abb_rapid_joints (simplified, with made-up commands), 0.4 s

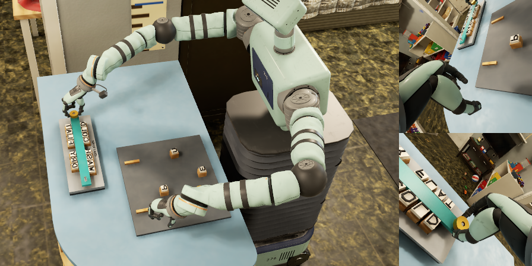R joints 87 36 -68 52 78 -63 55, 742 -152 57, 1 0 -100, 100 5 1, 14, tips 12 21 105, 13 59 105, 5 37 55. L joints 90 92 -90 92 138 -47 -26, 556 379 105, 0 0 -100, -74 67 0, 27, tips 12 -12 104, 13 -67 105, 5 -36 62. Torso joints 180. Base. Camera 764 1157 1308, -25 -65 -72, -96 28 8
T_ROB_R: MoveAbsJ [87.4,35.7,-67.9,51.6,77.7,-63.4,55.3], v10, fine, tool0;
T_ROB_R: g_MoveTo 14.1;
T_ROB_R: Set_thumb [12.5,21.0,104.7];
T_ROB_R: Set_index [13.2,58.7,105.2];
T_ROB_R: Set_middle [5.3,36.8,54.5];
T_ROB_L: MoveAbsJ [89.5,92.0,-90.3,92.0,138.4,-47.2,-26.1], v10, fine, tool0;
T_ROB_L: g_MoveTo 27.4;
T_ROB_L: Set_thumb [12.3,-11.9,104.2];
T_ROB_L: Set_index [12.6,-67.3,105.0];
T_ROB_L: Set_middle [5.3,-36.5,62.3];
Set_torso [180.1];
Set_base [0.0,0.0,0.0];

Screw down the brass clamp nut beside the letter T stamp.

T_ROB_R: MoveAbsJ [87.4,35.7,-67.9,51.5,77.8,-63.4,55.2], v10, fine, tool0;
T_ROB_R: g_MoveTo 21.0;
T_ROB_R: Set_thumb [9.5,16.1,104.8];
T_ROB_R: Set_index [15.8,63.3,105.4];
T_ROB_R: Set_middle [5.4,36.8,54.8];
T_ROB_L: Set_thumb [12.2,-11.6,104.2];
T_ROB_L: Set_index [12.6,-67.5,105.0];
T_ROB_L: Set_middle [4.9,-36.6,62.1];
Set_base [-0.1,0.0,0.0];
